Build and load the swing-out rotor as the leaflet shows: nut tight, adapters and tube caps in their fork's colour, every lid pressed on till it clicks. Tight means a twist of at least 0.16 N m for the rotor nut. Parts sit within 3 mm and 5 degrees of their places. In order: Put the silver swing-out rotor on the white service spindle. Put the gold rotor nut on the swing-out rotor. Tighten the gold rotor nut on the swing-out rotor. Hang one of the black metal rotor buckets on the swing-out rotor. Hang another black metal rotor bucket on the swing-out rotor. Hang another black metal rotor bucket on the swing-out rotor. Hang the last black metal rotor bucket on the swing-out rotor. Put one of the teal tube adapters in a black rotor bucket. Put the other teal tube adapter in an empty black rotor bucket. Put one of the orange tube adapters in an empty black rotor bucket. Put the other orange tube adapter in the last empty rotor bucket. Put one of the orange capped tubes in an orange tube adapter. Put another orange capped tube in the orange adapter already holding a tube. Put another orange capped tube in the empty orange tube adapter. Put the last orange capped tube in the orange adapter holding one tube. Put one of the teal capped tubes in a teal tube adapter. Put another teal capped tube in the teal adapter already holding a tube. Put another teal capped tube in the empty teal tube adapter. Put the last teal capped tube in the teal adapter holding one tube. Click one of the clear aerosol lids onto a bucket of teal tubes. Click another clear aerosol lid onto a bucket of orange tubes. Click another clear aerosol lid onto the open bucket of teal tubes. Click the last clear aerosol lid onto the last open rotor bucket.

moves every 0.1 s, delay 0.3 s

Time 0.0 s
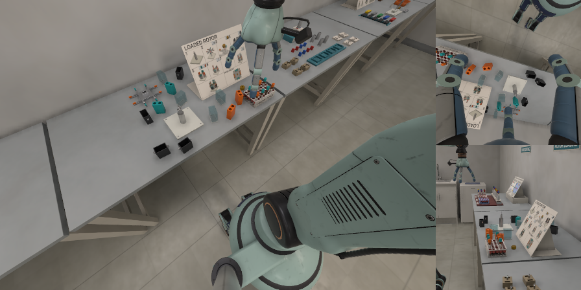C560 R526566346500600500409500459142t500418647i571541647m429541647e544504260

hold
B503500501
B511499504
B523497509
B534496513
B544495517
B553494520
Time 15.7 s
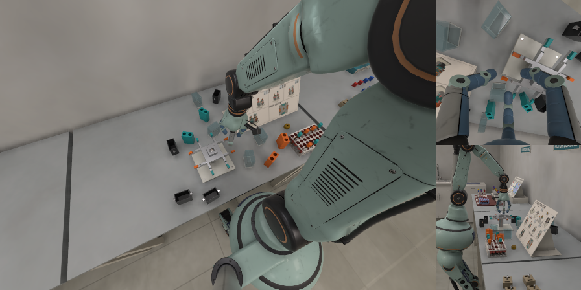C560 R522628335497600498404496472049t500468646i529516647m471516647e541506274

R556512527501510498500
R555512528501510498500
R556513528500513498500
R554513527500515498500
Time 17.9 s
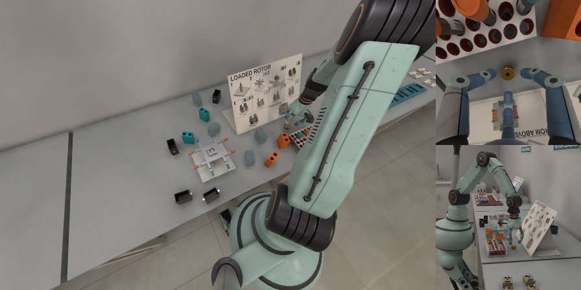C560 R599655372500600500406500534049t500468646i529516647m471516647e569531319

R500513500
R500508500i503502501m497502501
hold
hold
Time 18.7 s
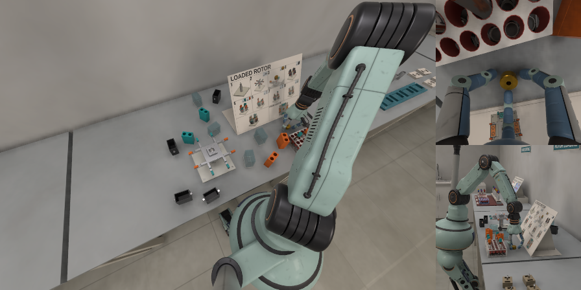C560 R599663372500600500406500534046t500469647i527515647m473515647e570535322

Rt500505500i498499500m504498500
Rt500504501i501500501m503499501
Rm504498500
Rt500505498i493496498m505497498
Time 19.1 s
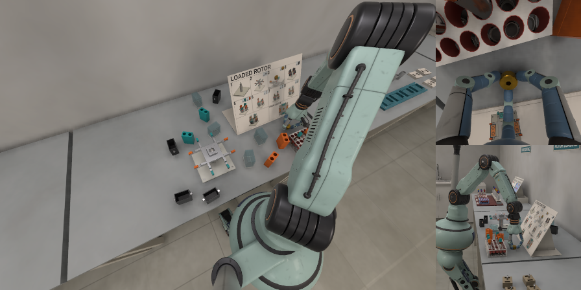C560 R599663372500600500406500534032t500477647i521512647m479512646e570535322

Rt500511495i486492494m512493494
Rt500512494i484491492m514492492
Ri486492493m513492493
R499494499500499500500
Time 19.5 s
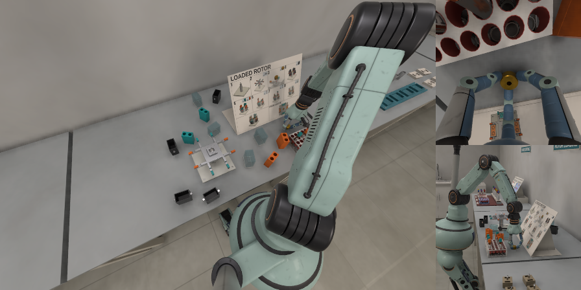C560 R599663372500600500406500534027t500479647i520511647m482511646e570535322

R496482498500497500500
R487472493500490500500
R473465487500479500500
R462464481500471500500t500512495i484491492m514490492
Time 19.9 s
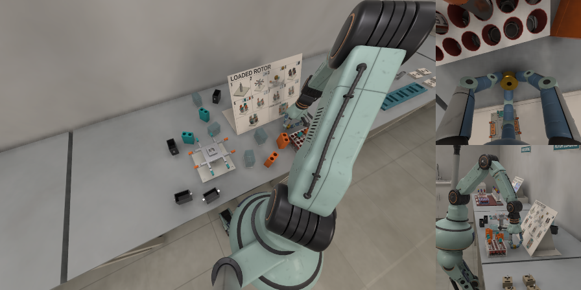C560 R598660371500600500405500532026t500480646i519511646m482511646e569533320

R455465478500465500500t500514494i482490491m516489491
R451468476499463500500t500515493i480488489m518488489
R449471475499464500500
R448474474499464501500
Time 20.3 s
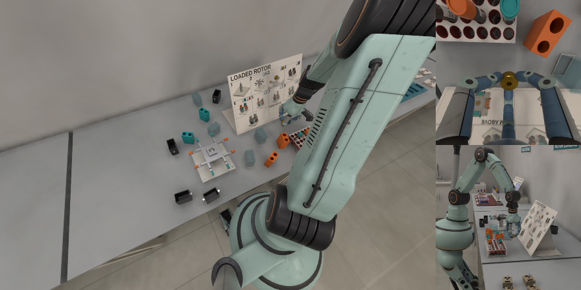C560 R583645364500600500400500492026t500480646i519511646m482510646e558520308

R447477473499464501500
R446480473500465501500
R446482473500466501500
R445483472499466501500
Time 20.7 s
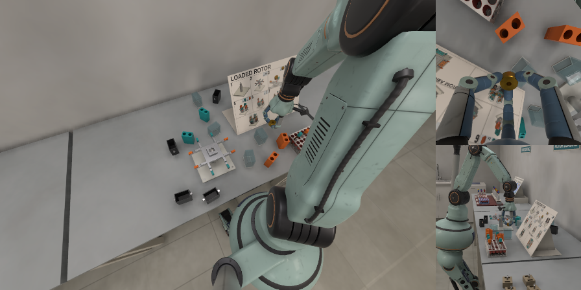C560 R560633353501600500419501441025t500480646i519511646m482510646e547511291

R445485473499467501500
R443486473499466501500
R443488472499465501500
R444490473499466501500
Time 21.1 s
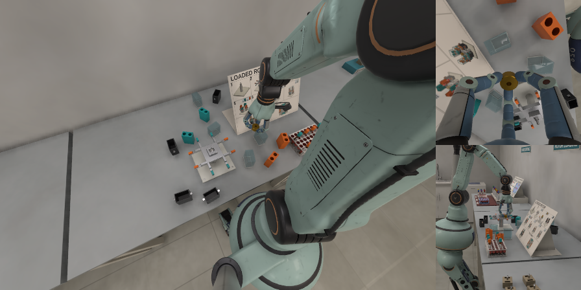C560 R536626342501600501458501409025t500480646i519511646m482510646e542506275

R444492472499466501500
R446497474499467502500
R453504477499472502500
R465510483499479501500
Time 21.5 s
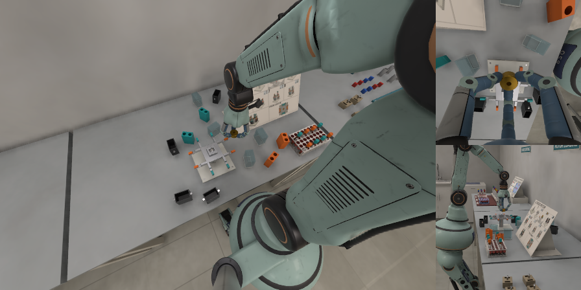C560 R511621330502600501510501400025t500480646i519511646m482510646e542505268

R478514490499487501500
R490513496499495501500
hold
hold
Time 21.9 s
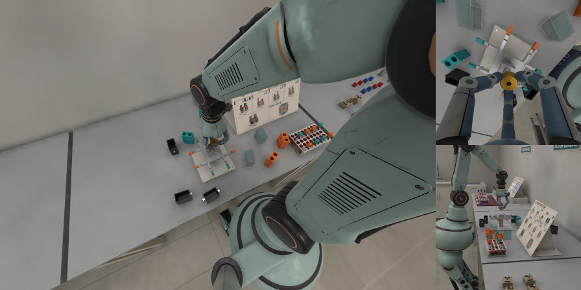C560 R496624322501600500540500408025t500480646i519511646m482510646e540506270

R500500500500500501500
hold
hold
hold
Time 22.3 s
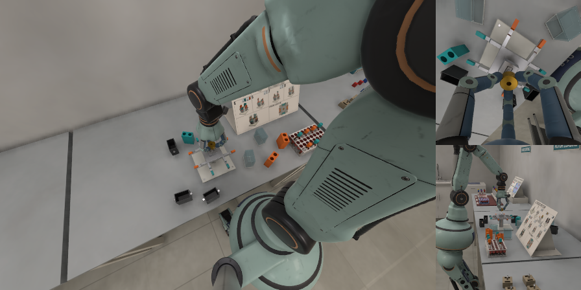C560 R495626322500600500542500409025t500480646i519511646m482510646e538506273

hold
R500500500
R500502500
R500503500
R500504500
R500505500
R500506500
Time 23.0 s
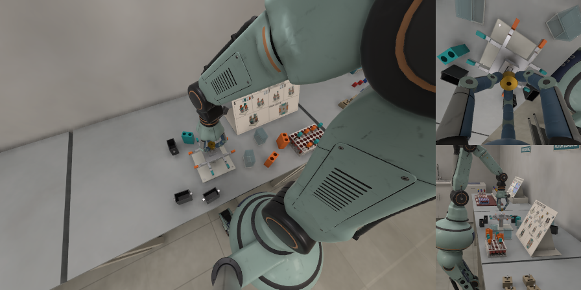C560 R495627322500600500542500409025t500480646i519511646m482510646e537506273

R500505500
R500505500
R500505500
R500505500i481488489m517488490
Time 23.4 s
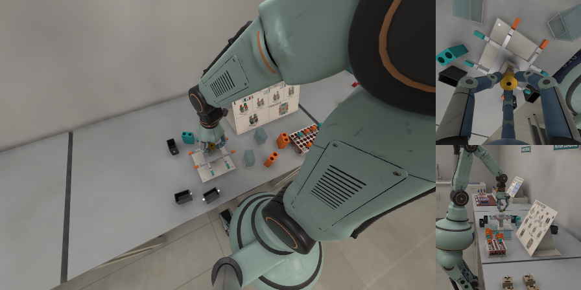C560 R495630322500600500542500409025t500480646i519511646m482510646e536507275

R500506500
R500506500
R500505500
R500500500
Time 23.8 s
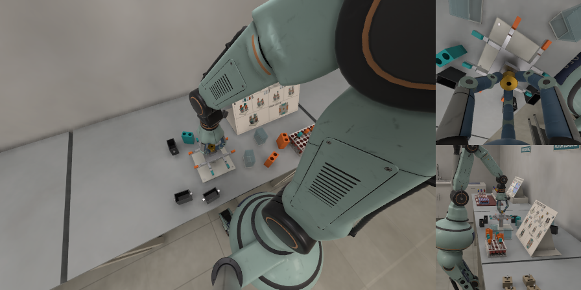C560 R495632322500600500542500409025t500480646i519511646m482510646e535507276

hold
R500500500
hold
hold
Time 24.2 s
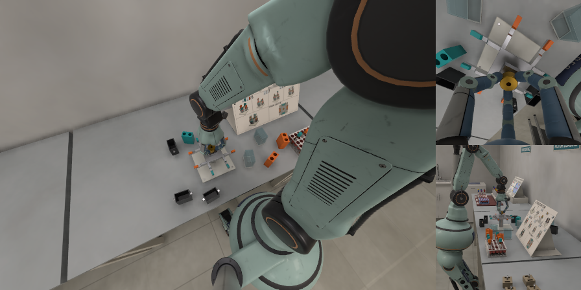C560 R495633322500600500542500409025t500480646i518511646m482509646e534507276

hold
R501500500500508500500
R501500500500518500500
R500500500500532500500
R500500500500545499500
R500500500500552499500
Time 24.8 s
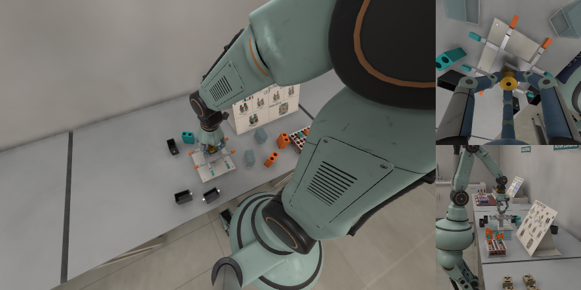C560 R495633322500600500530500404025t500480646i518510646m482509646e535507276

R500500500500553500500
R501500500500553500500
R500500500500552500500
R500500500499553500500
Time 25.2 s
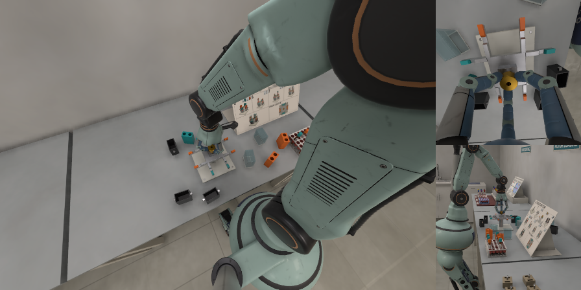C560 R495633322500600500458500409025t500480646i519510646m482509646e535507276

R500500500499553500500
R500500500500552500500
R500500500500552500500
R500500500500553500500
